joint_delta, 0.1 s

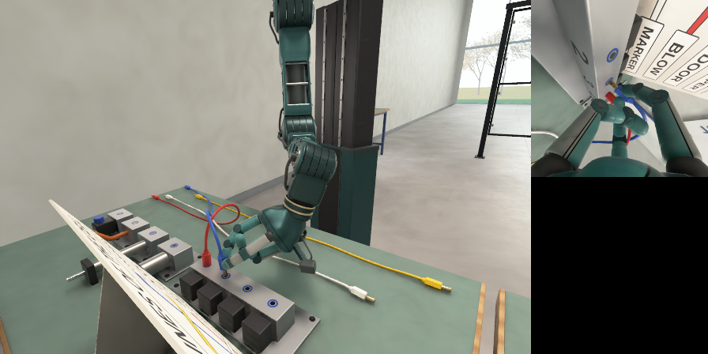R joints -63 16 78 -20 -93 75, 414 302 82, 83 -23 -51, 50 -7 86, 20, tips 0 29 105, 11 7 152, -11 7 152. Torso joints 807. Base. Camera 540 733 387, -41 -86 -30, -89 44 -4

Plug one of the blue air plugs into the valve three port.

R499503492498500501485t500500500i486492491m513493492 B500500500
